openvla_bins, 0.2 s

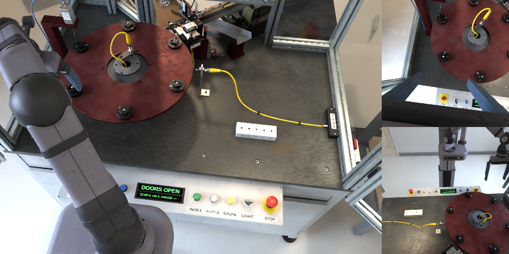R -403 -130 998, 0 27 96, 99 12 -4, 128. Camera 1907, 1 -52 -85

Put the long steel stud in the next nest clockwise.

128 129 127 128 128 128 255
